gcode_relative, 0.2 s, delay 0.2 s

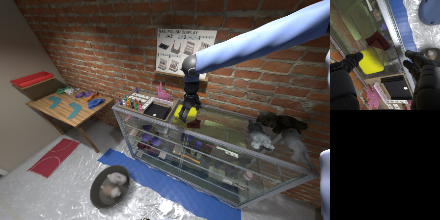R 701 -179 1257, 18 -15 -97, -59 77 -23, 111, tips 0 -71 177, 15 63 178, -15 63 178. Base. Head 0 40. Camera 143 -5 1770, 76 0 -65, 0 -100 0

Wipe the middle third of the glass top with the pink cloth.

G91 G1 X14.7 Y-22.9 Z-31.7 A-3.3 B-1.6 C9.5 S81.0
M100 (thumb) 0.0 5.7 0.0
M100 (index) 0.0 -7.0 0.0
M100 (middle) 0.0 -7.0 0.0
